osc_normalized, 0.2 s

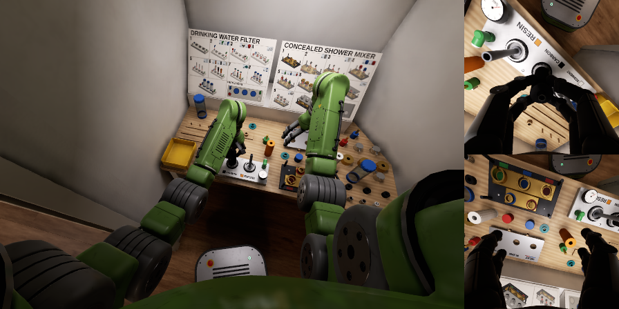R 510 -341 216, 0 0 -100, 4 100 0, 126, tips 19 -72 147, 18 72 147, -18 72 147, -18 -72 147. L 530 -60 128, 0 0 -100, -34 94 0, 13, tips 19 14 146, 18 -14 146, -18 -15 146, -18 15 146. Base. Camera 101 -10 844, 51 -6 -86, -12 -99 0

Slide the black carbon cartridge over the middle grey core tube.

[0.000, 0.000, 0.000, 0.000, 0.000, 0.000, -0.68, 0.000, 0.031, 0.000, 0.000, -0.050, 0.002, 0.000, -0.049, 0.002, 0.000, 0.049, 0.002, 0.000, 0.000, 0.000, 0.000, 0.000, 0.000, 0.79, 0.006, 0.039, 0.013, -0.006, -0.045, 0.013, -0.006, -0.051, 0.013, -0.006, 0.044, 0.013, 0.000, 0.000, 0.000]
